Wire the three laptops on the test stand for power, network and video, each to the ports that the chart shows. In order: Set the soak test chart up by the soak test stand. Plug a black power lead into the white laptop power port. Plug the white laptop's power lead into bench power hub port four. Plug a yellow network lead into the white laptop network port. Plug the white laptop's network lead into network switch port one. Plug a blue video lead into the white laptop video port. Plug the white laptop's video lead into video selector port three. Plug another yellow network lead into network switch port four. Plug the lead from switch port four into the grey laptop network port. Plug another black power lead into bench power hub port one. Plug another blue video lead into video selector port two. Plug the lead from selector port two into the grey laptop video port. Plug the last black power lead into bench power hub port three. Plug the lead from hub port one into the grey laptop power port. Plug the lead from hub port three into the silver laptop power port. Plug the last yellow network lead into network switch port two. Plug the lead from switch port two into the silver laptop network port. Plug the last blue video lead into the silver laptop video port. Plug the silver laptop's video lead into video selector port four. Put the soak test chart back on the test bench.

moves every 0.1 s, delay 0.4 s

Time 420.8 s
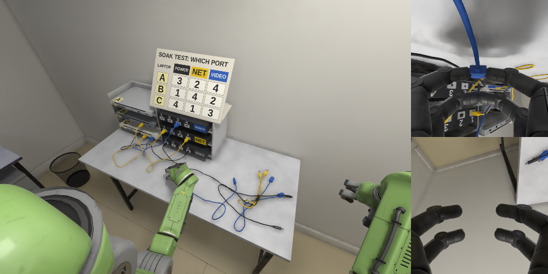C541 R627635324533586539423500563040t518472631i518528630m482528631r482472631e569623246 L459684397466561571409500458014t519513630i518483631m482495632r482505632e463643276 E525541

Re502503503 Li504510495e501507502
Re502502503 Li504510495e501507502
Re502502503 Li504510495e501506502
Re502502503 Li504510495e501505502
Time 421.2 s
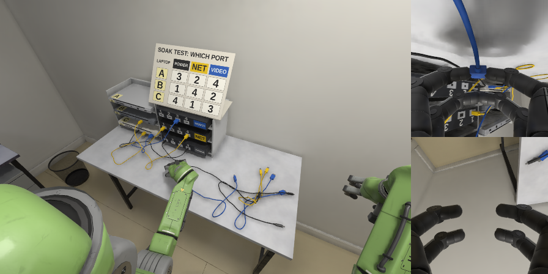C541 R627630323533586539423500563040t518472631i518528630m482528631r482472631e570620248 L459679397466561571409499458014t519513630i518483631m482495632r482505632e463643276 E525541

Re502502503 Li504510495e501504502
Re502502503 Li504510495e501504502
Re502501502 Li504510495e501504502
Re501501502 Li504510495e501503502
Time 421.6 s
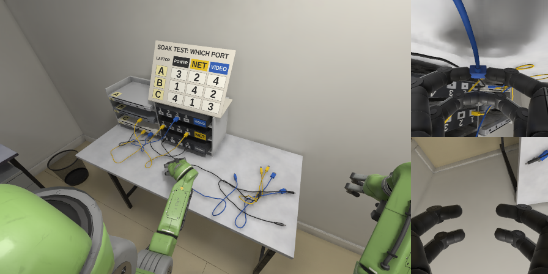C541 R627627323533586539423500563040t518472631i518528630m482528631r482472631e571619249 L459676397466561571409499458015t519513630i518482631m482495632r482505632e463643276 E525541

Re501501502 Li504510495e501502502
Re501501502 Li504510495e501502502
Re501500502 L500500499i504510495e501502502
Re501500501 Li504510495e501502502
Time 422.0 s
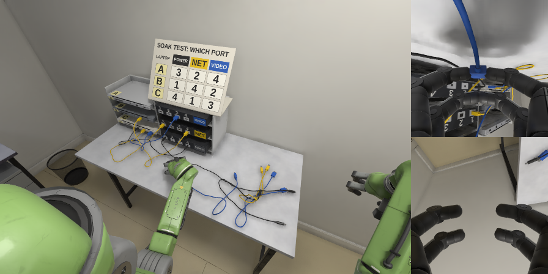C541 R627625324533586539423500563040t518472631i518528630m482528631r482472631e571618250 L459674397466561571409499458015t519513630i518482631m482495632r482505632e463643276 E525541

Li504510495e500506502
Li504510495e500509502
Li505510495
Li505510495
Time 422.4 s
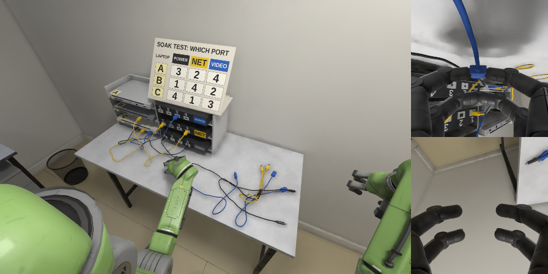C541 R627624323533586539423500563040t518472631i518528630m482528631r482472631e572617250 L459673397466561571409499458015t519513630i518482631m482495632r482505632e463643277 E525541

Li505510495
L499500499i505510495
Li505510495
Li505510495
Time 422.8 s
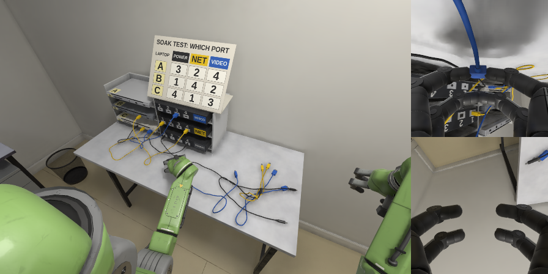C541 R627621323533586539423500563040t518472631i518528630m482528631r482472631e572616251 L459671397466561571409499458015t519513630i518482631m482495632r482505632e463643277 E525541

Li505510495
Li505510495
Li505510495
Li505510495
Lt499493496i505510495
Li505510495
Li505510495
Li505510496
Lt501494497i505510496
